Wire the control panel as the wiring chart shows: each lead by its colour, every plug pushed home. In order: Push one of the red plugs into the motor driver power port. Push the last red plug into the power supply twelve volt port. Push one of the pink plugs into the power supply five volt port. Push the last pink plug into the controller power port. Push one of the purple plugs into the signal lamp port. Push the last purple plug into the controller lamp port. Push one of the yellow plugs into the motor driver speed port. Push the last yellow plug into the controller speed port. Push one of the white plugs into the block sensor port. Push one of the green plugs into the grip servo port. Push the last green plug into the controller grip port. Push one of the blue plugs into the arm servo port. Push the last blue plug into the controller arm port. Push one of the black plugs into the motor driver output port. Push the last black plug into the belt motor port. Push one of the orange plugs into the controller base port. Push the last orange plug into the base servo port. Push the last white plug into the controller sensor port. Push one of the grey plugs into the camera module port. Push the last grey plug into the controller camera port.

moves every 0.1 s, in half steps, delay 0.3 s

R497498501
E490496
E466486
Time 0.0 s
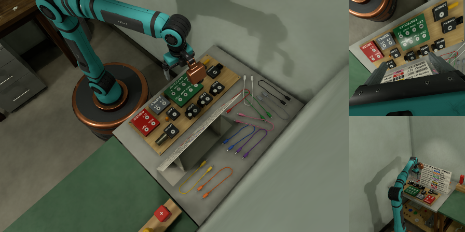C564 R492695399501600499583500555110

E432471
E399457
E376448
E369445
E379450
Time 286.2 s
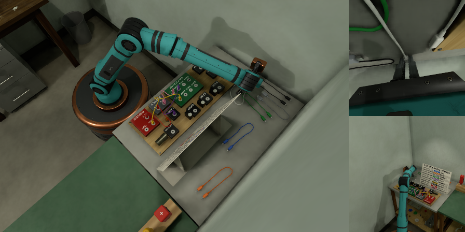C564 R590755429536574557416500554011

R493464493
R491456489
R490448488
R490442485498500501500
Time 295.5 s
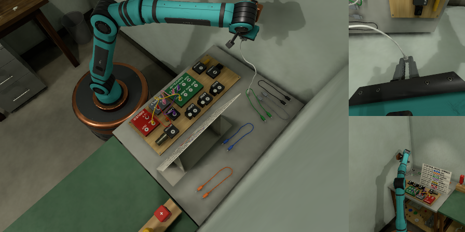C564 R565690439525586544414500551011

R521478476504516495500
R531470467506524494500
R537464457507528493500
R538462453507530493500
R540462451507530492500
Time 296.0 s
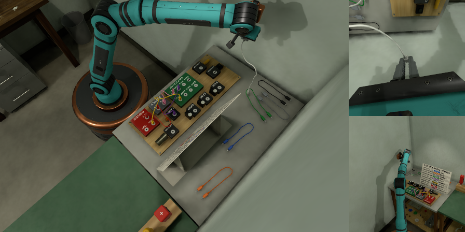C564 R567688437528585544416500554011

R540462452506532492500
R541462450507532490500
R538464451507532490500
R539468452505530491500
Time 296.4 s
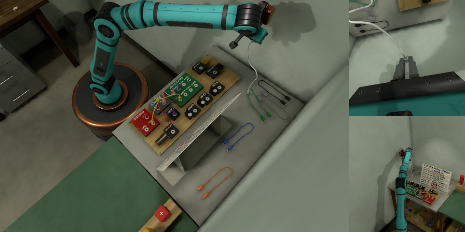C564 R575682429539582541427500569011

R537474453505530491500
R537478455503532492500
R535482453503532492500
R533482454500532491500
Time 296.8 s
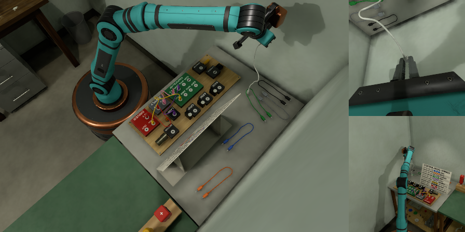C564 R582676420551578536442500582011

R535486453501532489500
R534484454502532490500
R533484453502532490500
R532484454501532492500
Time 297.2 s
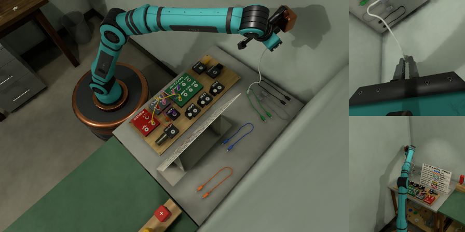C564 R589674412559576528457500590011

R531484453500532492500
R531484453502530492500
R529484456501528492500
R522486466501522492500
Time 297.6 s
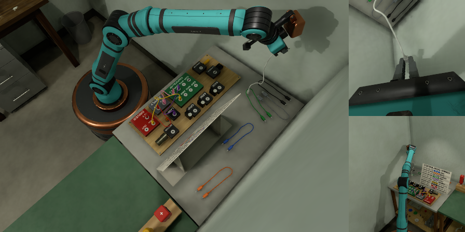C564 R596671403569571515479500598011

R514488477500516494500
R504492488500510496500
hold
hold
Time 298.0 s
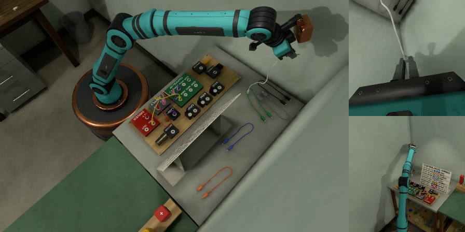C564 R602669395573568503496500600011

hold
R498496500
R502494496500502500500
R504492492500506500500
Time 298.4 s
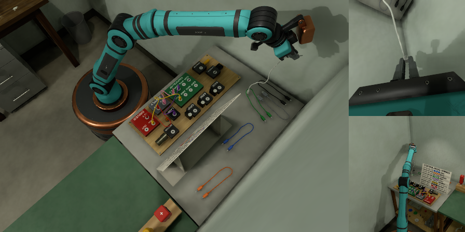C564 R603669393574567500501500600011

R504490490500508498500
R504490490500506498500
R504488490500506498500
R506490490500506498500
